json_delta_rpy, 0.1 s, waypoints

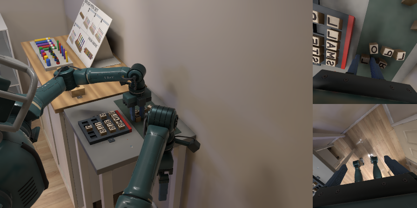R 478 -65 169, 0 0 -100, 0 -100 0, 110. L 465 425 26, 0 0 -100, 91 41 0, 31. Base. Camera 359 -667 837, 14 82 -56, 99 -14 3

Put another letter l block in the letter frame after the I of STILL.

{"right": {"position": {"x": 0.0, "y": 0.0, "z": 0.1}}, "left": {"position": {"x": -0.1, "y": 0.0, "z": 0.5}, "grip": 0.11}, "base": {"forward": 0.6, "left": -0.2, "turn_left": 0.0}}
